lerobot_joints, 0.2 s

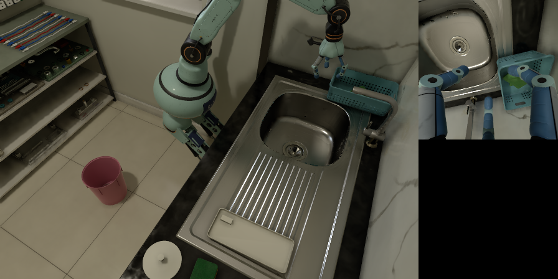R joints -12 16 84 -2 60 -33, 527 112 1011, 15 4 -99, 69 71 13, 80, tips 0 -48 146, 42 24 146, -41 24 146. Torso joints 182. Base. Camera 543 -959 1714, -31 56 -77, 88 47 -1
{"j1.pos": -12.3, "j2.pos": 15.8, "j3.pos": 84.5, "j4.pos": -2.4, "j5.pos": 60.1, "j6.pos": -32.9, "grip.pos": 56, "thumb_x.pos": 0.0, "thumb_y.pos": -47.7, "thumb_z.pos": 146.5, "index_x.pos": 41.7, "index_y.pos": 24.1, "index_z.pos": 146.4, "middle_x.pos": -40.9, "middle_y.pos": 24.2, "middle_z.pos": 146.2, "t1.pos": 182.5, "forward.pos": 0.0, "left.pos": 0.0, "turn_left.pos": 0.0}

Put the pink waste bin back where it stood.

{"j1.pos": -8.0, "j2.pos": 10.9, "j3.pos": 91.2, "j4.pos": -1.2, "j5.pos": 60.2, "j6.pos": -35.0, "grip.pos": 56, "thumb_x.pos": 0.0, "thumb_y.pos": -48.0, "thumb_z.pos": 146.5, "index_x.pos": 42.0, "index_y.pos": 24.3, "index_z.pos": 146.4, "middle_x.pos": -41.1, "middle_y.pos": 24.5, "middle_z.pos": 146.3, "t1.pos": 182.5, "forward.pos": 0.0, "left.pos": 0.0, "turn_left.pos": 0.0}
